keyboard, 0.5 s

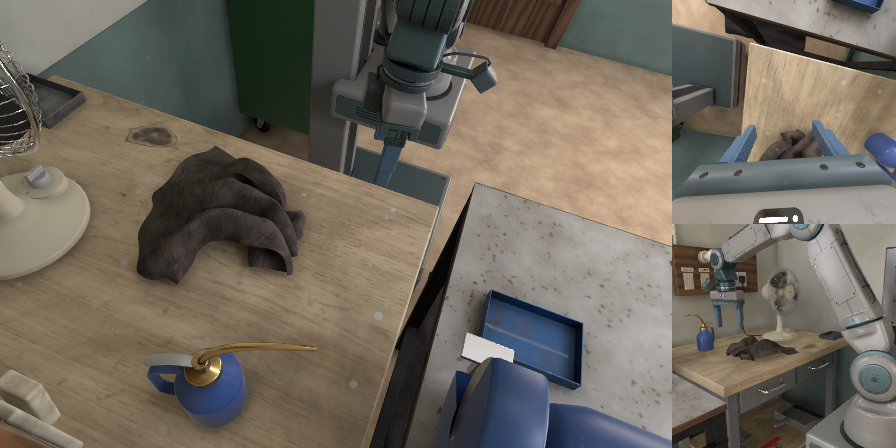R 100 418 448, -7 100 -2, -6 -2 -100, 80. Camera 590, 6 79 60, 100 -8 0

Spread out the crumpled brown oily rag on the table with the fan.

> a69 f49 w9 k1 q19 j5 x16
